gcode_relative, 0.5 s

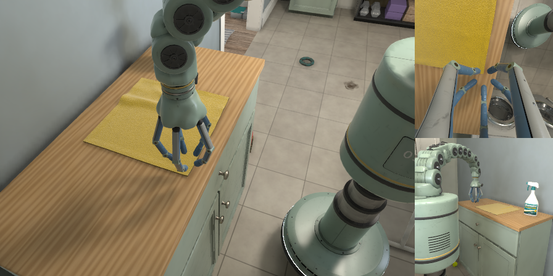R 345 -507 972, 0 0 -100, 71 71 0, 35, tips 0 -24 192, 22 -7 192, 14 19 192, -14 19 192, -23 -7 192. Camera 703 -298 1484, -62 -27 -74, -38 93 -3

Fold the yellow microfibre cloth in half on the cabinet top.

G91 G1 X0.8 Y-4.6 Z-14.0 A0.0 B0.0 C0.0 S35.1
